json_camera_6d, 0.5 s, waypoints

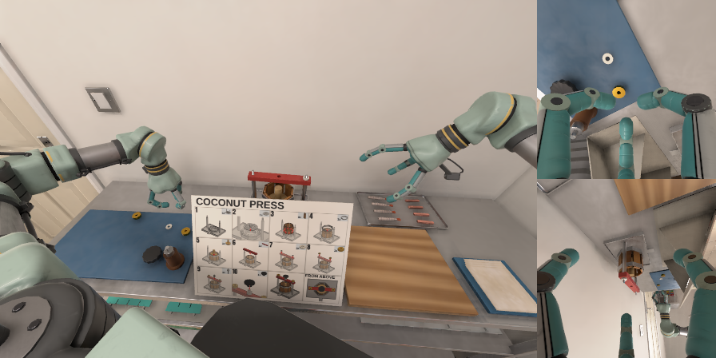R 322 -11 554, -50 48 72, -75 17 -64, 130, tips 0 -73 147, 63 36 147, -63 36 147. L -324 87 683, 0 77 64, 9 -64 76, 30, tips 0 23 132, 20 -12 132, -20 -12 132. Base. Head 26 40. Camera 635, 0 -76 -65
{"right": {"position": [0.322, -0.011, 0.554], "rotation": [0.427, 0.863, -0.271, -0.751, 0.172, -0.637], "gripper": 0.130, "thumb": [0.000, -0.073, 0.147], "index": [0.063, 0.036, 0.147], "middle": [-0.063, 0.036, 0.147]}, "left": {"position": [-0.324, 0.087, 0.683], "rotation": [-0.996, -0.052, 0.069, 0.086, -0.641, 0.763], "gripper": 0.030, "thumb": [0.000, 0.023, 0.132], "index": [0.020, -0.012, 0.132], "middle": [-0.020, -0.012, 0.132]}, "base": [0.000, 0.000, 0.000], "head": [0.451, 0.700]}

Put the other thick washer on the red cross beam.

{"right": {"position": [0.322, -0.011, 0.554], "rotation": [0.427, 0.863, -0.271, -0.751, 0.171, -0.637], "gripper": 0.129, "thumb": [0.000, -0.073, 0.146], "index": [0.063, 0.036, 0.147], "middle": [-0.063, 0.037, 0.147]}, "left": {"position": [-0.379, 0.152, 0.725], "rotation": [-0.997, -0.046, 0.062, 0.077, -0.647, 0.759], "gripper": 0.030, "thumb": [0.000, 0.023, 0.132], "index": [0.020, -0.012, 0.133], "middle": [-0.020, -0.011, 0.133]}, "base": [0.000, 0.000, 0.000], "head": [0.450, 0.700]}
